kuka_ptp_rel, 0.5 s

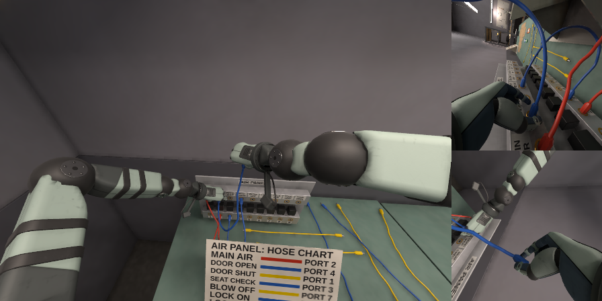R joints 148 26 68 118 44 6 -69, 492 -9 1309, 64 -14 -76, 37 92 14, 3, tips 13 28 104, 13 49 105, 6 38 52, -8 36 47. L joints 118 30 30 101 -10 -5 -111, 556 85 1037, 47 -10 -88, -4 99 -14, 17, tips 13 -19 105, 13 -60 105, 5 -37 60, -8 -34 54. Torso joints 848. Base. Camera 143 10 1598, 81 9 -58, 11 -99 0

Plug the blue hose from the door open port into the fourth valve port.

R: GRIP(0.3)
L: PTP_REL {A1 0.71, A2 0.15, A3 -0.07, A4 0.21, A5 0.12, A6 -0.77, A7 0.03}
L: GRIP(17.2)
L: SET_middle({middle_x 0.0, middle_y 0.3, middle_z 1.9})
L: SET_ring({ring_x 0.0, ring_y 0.0, ring_z 1.1})
